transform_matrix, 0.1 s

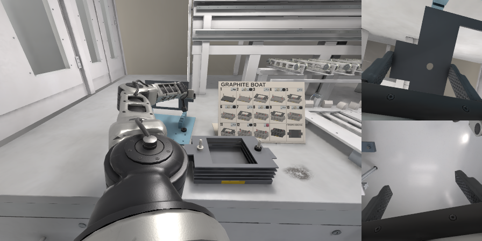R 160 -554 1023, 0 0 -100, 0 100 0, 110. L 284 904 975, 38 81 -44, -91 42 -1, 92. Base. Head 77 28. Camera 61 89 1259, 20 86 -47, 97 -23 0
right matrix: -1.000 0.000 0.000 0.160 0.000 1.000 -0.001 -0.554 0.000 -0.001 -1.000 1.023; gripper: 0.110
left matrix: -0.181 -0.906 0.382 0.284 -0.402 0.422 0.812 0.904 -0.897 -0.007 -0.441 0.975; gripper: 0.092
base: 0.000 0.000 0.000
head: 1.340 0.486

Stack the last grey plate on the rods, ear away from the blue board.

right matrix: -1.000 0.000 0.000 0.160 0.000 1.000 0.000 -0.554 0.000 0.000 -1.000 1.023
left matrix: -0.195 -0.908 0.371 0.284 -0.419 0.419 0.805 0.877 -0.887 0.002 -0.463 1.013; gripper: 0.082
head: 1.338 0.486
